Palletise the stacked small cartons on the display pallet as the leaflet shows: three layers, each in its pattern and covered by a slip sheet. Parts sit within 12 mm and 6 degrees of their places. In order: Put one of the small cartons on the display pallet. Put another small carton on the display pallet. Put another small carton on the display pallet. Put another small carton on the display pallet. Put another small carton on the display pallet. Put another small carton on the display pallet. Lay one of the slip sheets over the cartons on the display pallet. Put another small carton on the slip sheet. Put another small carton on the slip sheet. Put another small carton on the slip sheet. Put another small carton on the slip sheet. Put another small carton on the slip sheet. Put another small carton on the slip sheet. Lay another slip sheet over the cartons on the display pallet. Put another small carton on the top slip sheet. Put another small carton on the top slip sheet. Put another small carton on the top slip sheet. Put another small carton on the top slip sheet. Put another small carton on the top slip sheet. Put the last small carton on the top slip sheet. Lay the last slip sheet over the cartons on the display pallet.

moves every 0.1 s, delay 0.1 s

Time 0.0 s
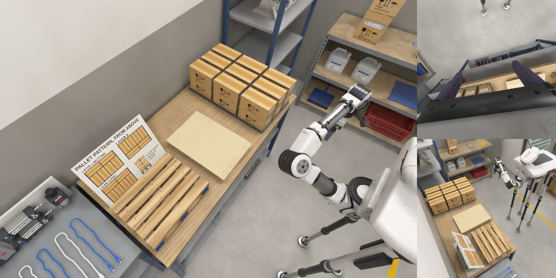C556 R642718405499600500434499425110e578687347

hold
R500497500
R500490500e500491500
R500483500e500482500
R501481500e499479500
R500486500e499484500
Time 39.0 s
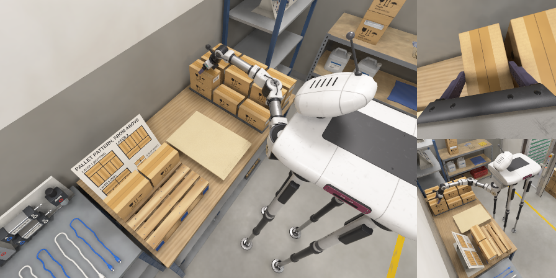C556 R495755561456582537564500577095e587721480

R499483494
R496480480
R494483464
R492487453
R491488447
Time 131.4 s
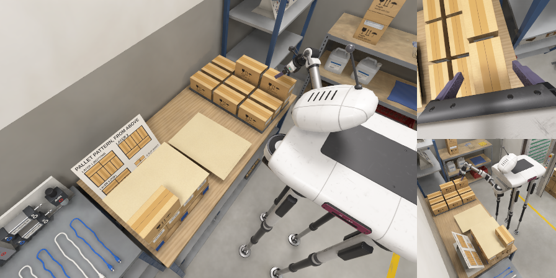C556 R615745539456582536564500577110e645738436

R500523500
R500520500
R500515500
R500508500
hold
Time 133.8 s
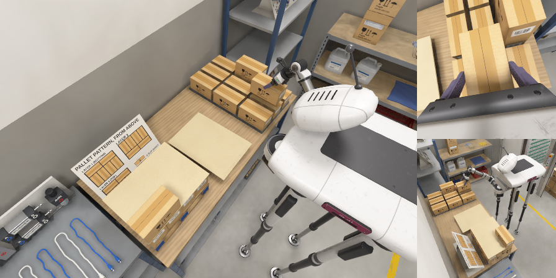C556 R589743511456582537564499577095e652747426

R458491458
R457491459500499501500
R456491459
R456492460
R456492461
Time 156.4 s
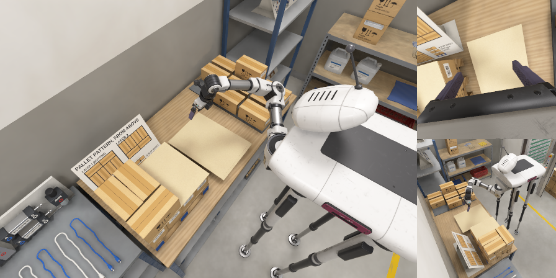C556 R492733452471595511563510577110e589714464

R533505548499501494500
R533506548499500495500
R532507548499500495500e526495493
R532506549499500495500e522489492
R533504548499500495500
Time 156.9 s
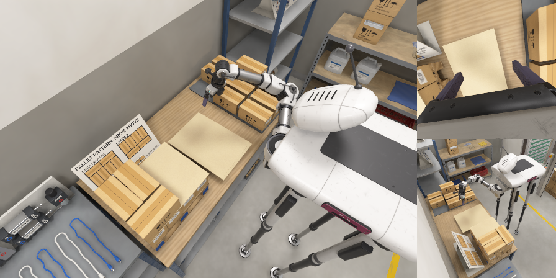C556 R509736477480597509564506577110e604711461

R533506548499500494500
R532506548499500494500e510489494
R532506548499500495500e508486494
R533505548500500495500e503492497
R533506547500500495500e500501500
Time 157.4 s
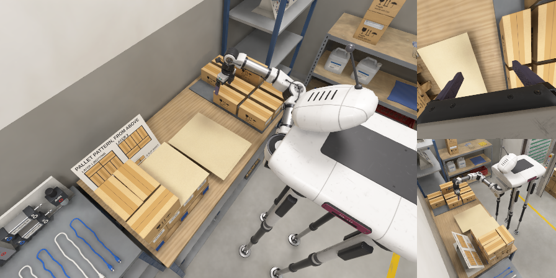C556 R524739500488599506564503577110e608708459

R532506547499500496500
R529505544499500497500
R526504540
R520504532
R514503523
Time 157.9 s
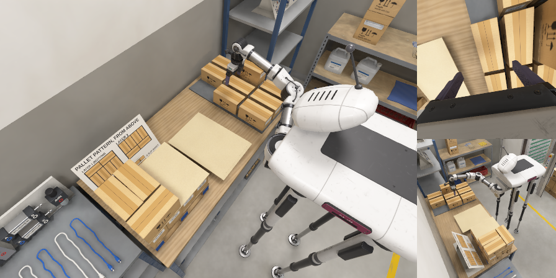C556 R540741524493600505564501577110e606709460

R507502512501500499500
hold
hold
hold
hold
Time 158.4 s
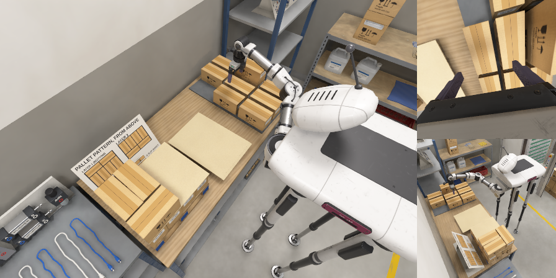C556 R542742527493600506564500577110e605709460

B500497500
B500491500
B500484500
B501478500
B501473500
B501468501
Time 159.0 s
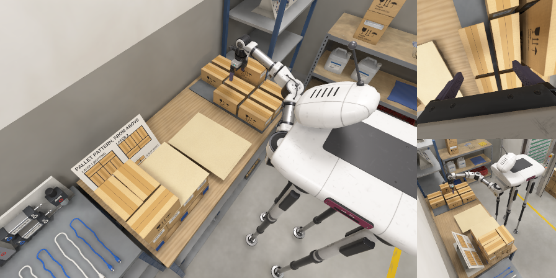C556 R546742531494600506564500577110e608709465

B501464501
B501460501
B501458500
B501457500
B502457500
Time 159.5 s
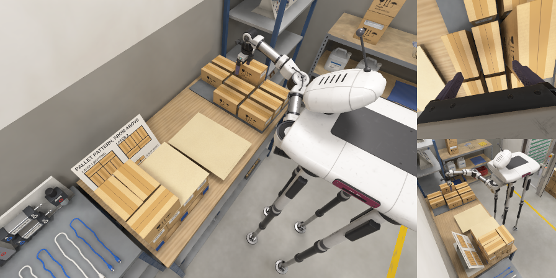C556 R556742547493600506564500577110e619709480

B502458501
B501460501
B501463501
B501467500
B501472500
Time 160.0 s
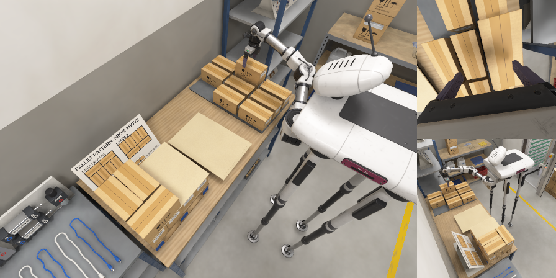C556 R569742564493600505564500577110e631709497

B501477500
B501483500
B500489500
hold
hold
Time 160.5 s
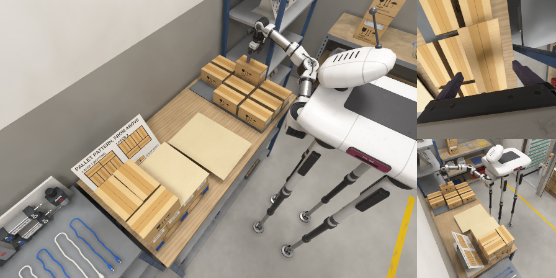C556 R575742573493600505564500577110e638709506

hold
hold
hold
hold
hold
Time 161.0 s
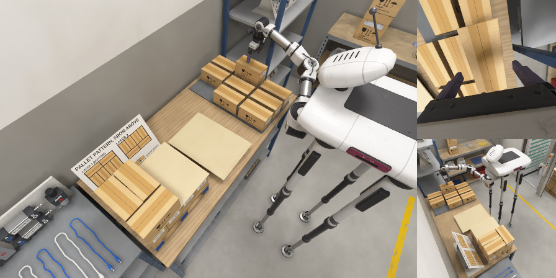C556 R575742573493600506564500577110e638709506

R499510499
R499520498
R500529498
R500530499
R500526500
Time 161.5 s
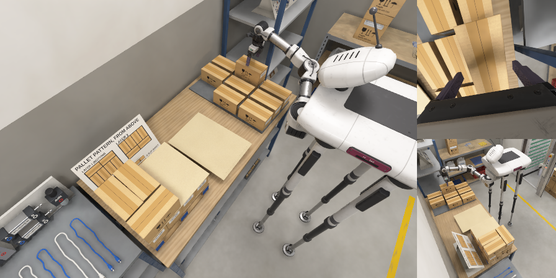C556 R575749572493600506564500577110e640713507

R500517500
R500508500
hold
hold
R500500500500500500481
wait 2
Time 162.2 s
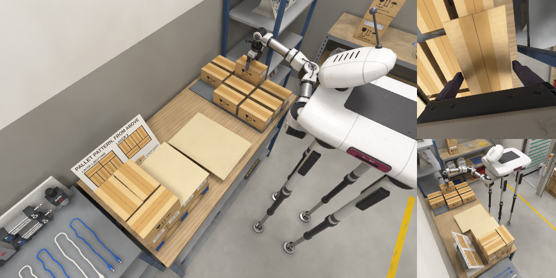C556 R575757572493600506564500577110e641717507

hold
hold
hold
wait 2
R499491498500500500505
R497483494
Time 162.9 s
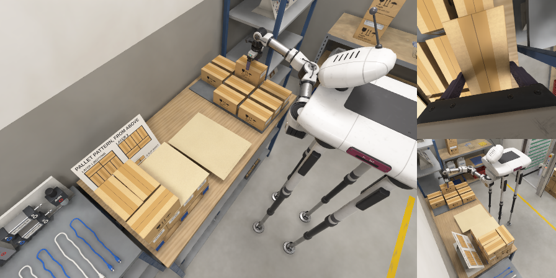C556 R575757572493600506564500577095e642717507

R491480481
R485484467500498500500
R480488456500496500500
R478489450500495500500
R476490447499492500500
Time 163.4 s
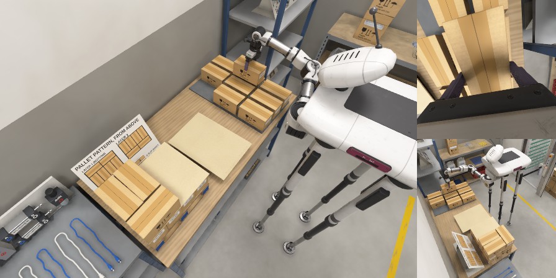C556 R569749560494600506562499579095e644713505

R476490447499490500500
R476491447499488501500
R476491447499487501500
R476491447499486500500
R476491447500486500500e487497504
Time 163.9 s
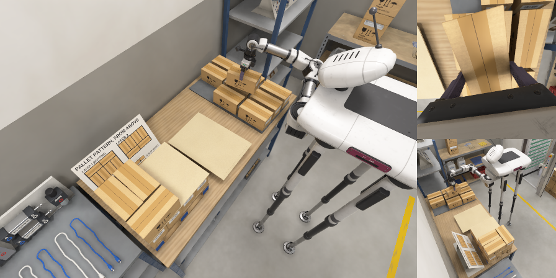C556 R557745533492600504546500589095e645710504

R476491446500486500500
R476492447499486500500
R476492447499486500500
R476491447499486500500
R476491446500486500500
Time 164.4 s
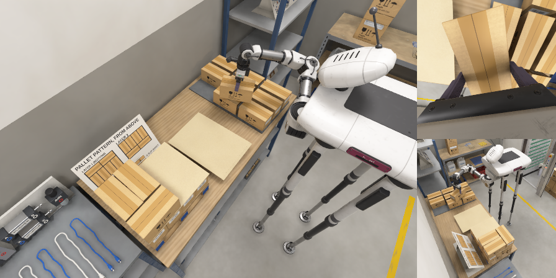C556 R545741505492600502523500597095e636707506

R476491446500486500500
R476492447499486501500
R476492447499487501500
R476491447499487500500
R476491447500486500500
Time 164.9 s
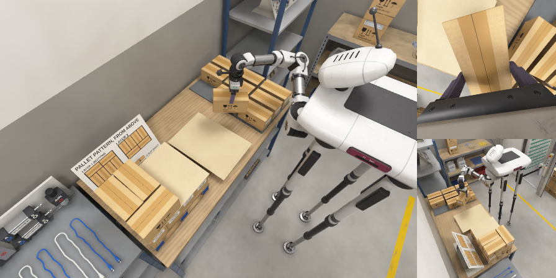C556 R532737478491600500498500600095e619701508

R477491447500486500500
R477492447500486501500
R477492447499486501500
R476492447500487500500
R476491447500487500500e449492481
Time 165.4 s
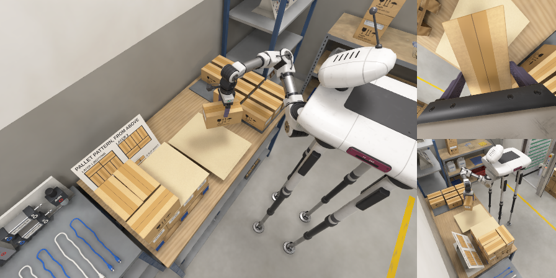C556 R520733450492600498473500596095e596694504

R477492447500486500500e444505481
R477493447499486500500e445508478
R477493447499487500500e450500472
R477494447500487501500
R477494447500486501500
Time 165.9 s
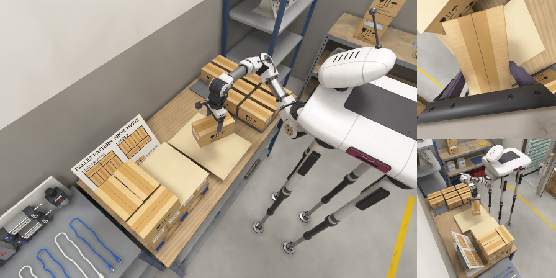C556 R506728420494600495449501586095e563692489

R477495447500486501500
R476496447500487500500
R476497447500487500500
R476497447500487501500
R477497448500489501500
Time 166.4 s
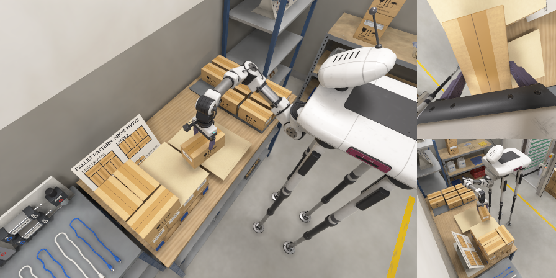C556 R494726392495600494429501571095e544690466

R477498448499491501500
R477499451499494501500
R479499457500496501500
R484499466
R489499476
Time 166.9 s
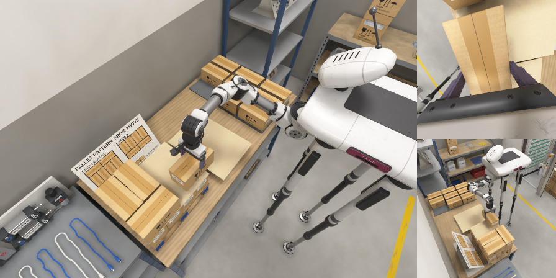C556 R482726367495600493421500561095e533691442

R494500488
hold
hold
hold
R498506495
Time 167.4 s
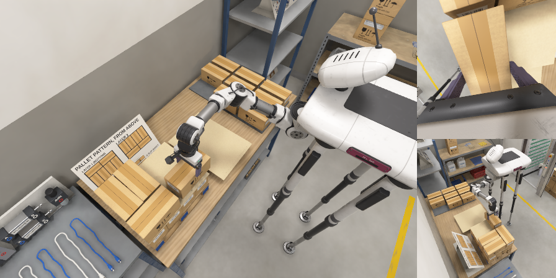C556 R480726363495600493421500561095e532691439

R496514490
R495517489
R495515493
R498511497
R499508499500499500514
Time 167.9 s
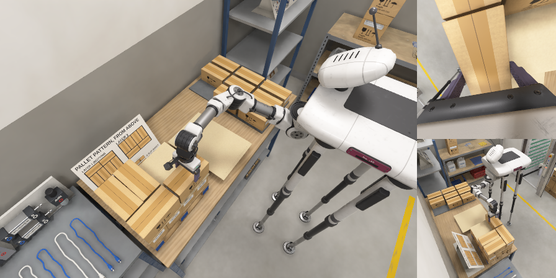C556 R478733359495600493421500561095e530695436

R500504500500500500505
hold
hold
hold
hold
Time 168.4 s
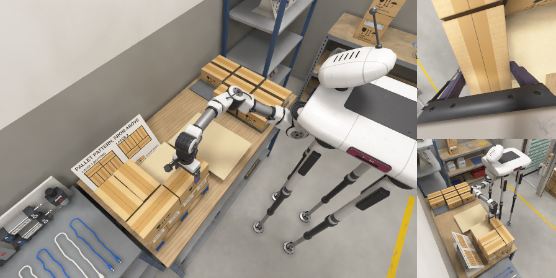C556 R478734359495600493421500561100e530695436

hold
hold
R500491500
R500481500
R500475500
R500475501
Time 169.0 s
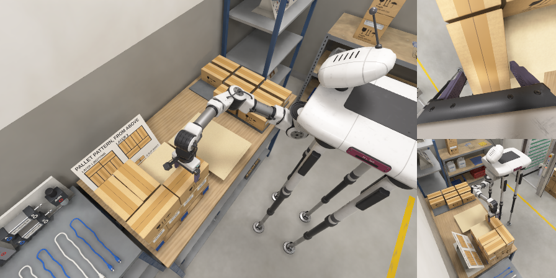C556 R478728359495600493421500561100e531693435

R501479508
R503485518500500500507
R505493534499501501500
R507499547499503501500
R508503555500505502500
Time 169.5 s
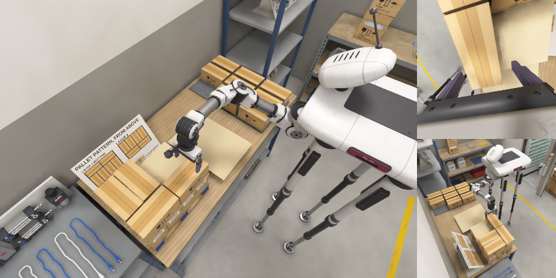C556 R480721369494600493421500562107e533689440

R509504556500507502500
R509505556500510503500
R508506556499512503500e524506549
R508507556500512504500e521518547
R508507556500512504500e522520544
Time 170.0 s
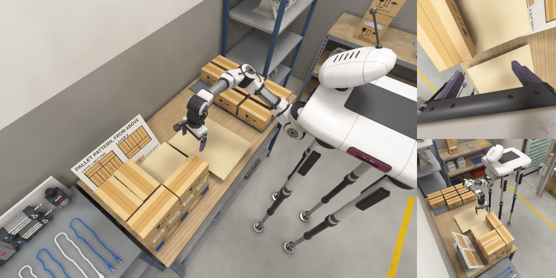C556 R484724398487599493433496574107e545690467

R508507556500513504500
R508507556499513504500
R508508555499513504500
R508509555500513505500
R508510556500513505500
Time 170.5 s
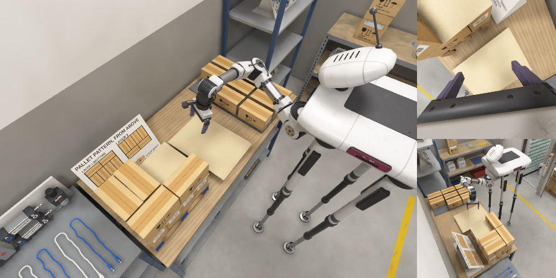C556 R489728427477597496452492587107e560697489

R509510556500513504500
R509510556499513504500
R509511556500513504500e537515522
R508511556500513505500
R508512555500513505500
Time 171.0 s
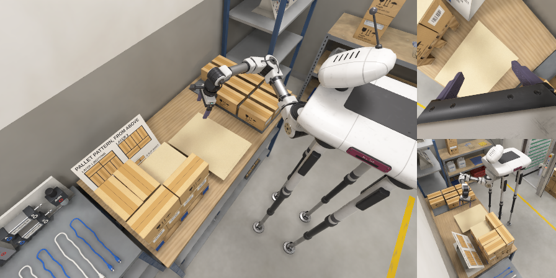C556 R494733456469595502475489596107e581703503

R509512555500513505500e540508514
R509513555500513504500e538507511
R509514556499513504500
R509515555499513505500
R509515555500513505500
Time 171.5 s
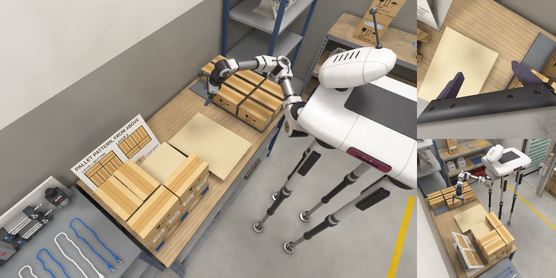C556 R499741487462592510501490599107e603711510

R509515555500513505500
R508516555500513504500
R508516555500513504500
R508516555500513505500
R508516555500513505500
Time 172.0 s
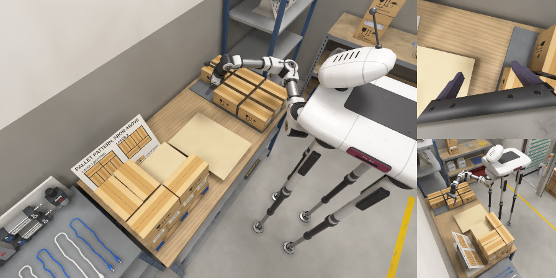C556 R502748513458589518523491597107e613717512

R508515555500513505500
R508515555500513505500
R507515555500513505500
R507515555500513505500
R508515555500513505500
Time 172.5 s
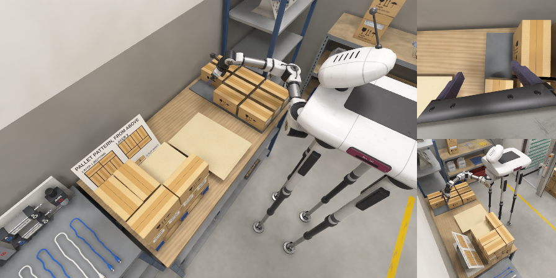C556 R507756542456585527546495589107e620724512

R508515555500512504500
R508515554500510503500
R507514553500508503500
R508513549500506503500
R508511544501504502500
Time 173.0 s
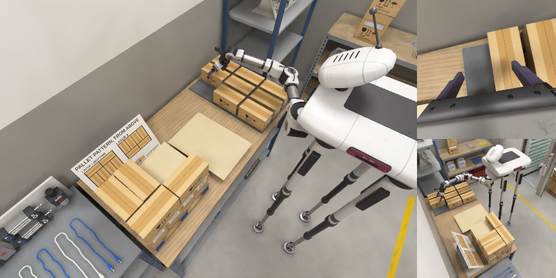C556 R511764570456583535561500579107e618730513

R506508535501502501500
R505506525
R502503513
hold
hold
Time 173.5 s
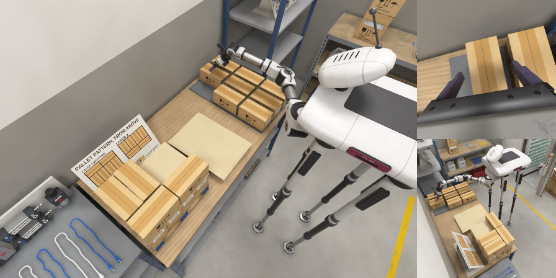C556 R514767584456582536563500577107e614732513

hold
R495502498500501500500
R489505495
R484507493500501500500
R484509494500502500500
